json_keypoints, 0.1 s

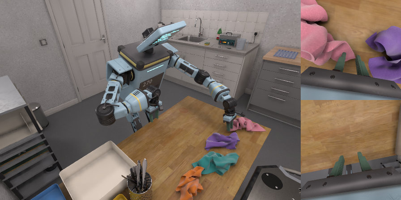R 315 -202 943, 0 0 -100, -1 -100 0, 42. L 680 233 781, 22 -1 -98, -4 -100 0, 30. Base. Camera 931 -813 1651, -61 58 -54, 71 71 -4
{"right": {"points": [315.0, -202.2, 1062.7, 315.3, -171.3, 942.8, 314.8, -232.9, 942.7]}, "left": {"points": [653.3, 234.4, 898.2, 678.7, 208.2, 781.1, 681.0, 258.6, 781.2]}, "base": [0.0, 0.0, 0.000]}

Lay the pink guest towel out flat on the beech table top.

{"right": {"points": [315.1, -202.3, 1062.6, 315.3, -171.3, 942.6, 314.8, -233.0, 942.5]}, "left": {"points": [653.7, 234.1, 897.1, 679.2, 208.0, 780.1, 681.4, 258.3, 780.2]}, "base": [-0.1, -0.1, 0.000]}
